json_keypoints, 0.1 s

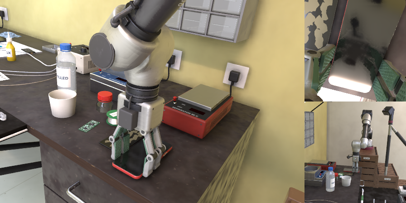R 354 536 22, -1 -1 -100, 1 -100 1, 73. Camera -6 292 355, 78 47 -41, 56 -82 11
{"arm": {"points": [355.2, 536.7, 141.8, 353.8, 581.9, 21.4, 355.1, 489.3, 22.3]}}

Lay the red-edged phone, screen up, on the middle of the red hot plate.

{"arm": {"points": [363.0, 537.2, 175.3, 361.8, 574.8, 55.0, 362.9, 497.9, 55.5]}}
